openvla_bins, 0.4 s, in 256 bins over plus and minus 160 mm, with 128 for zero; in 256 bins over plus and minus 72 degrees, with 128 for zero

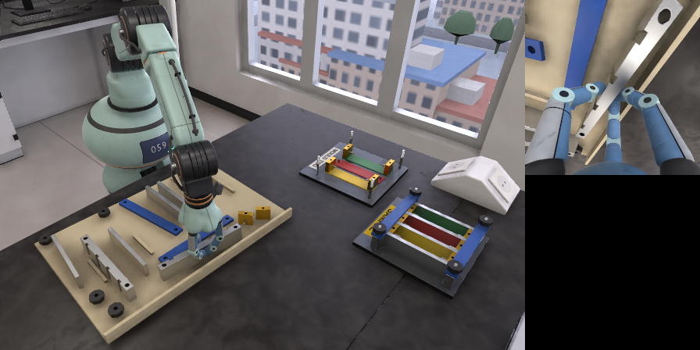R -139 173 951, -2 80 60, 63 48 -61, 11, tips 0 -20 146, 3 8 145, -9 8 143. Base. Camera 733, 0 -82 -58

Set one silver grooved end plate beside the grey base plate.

128 124 126 128 128 128 18 128 132 125 127 126 126 130 127 126 128 128 128
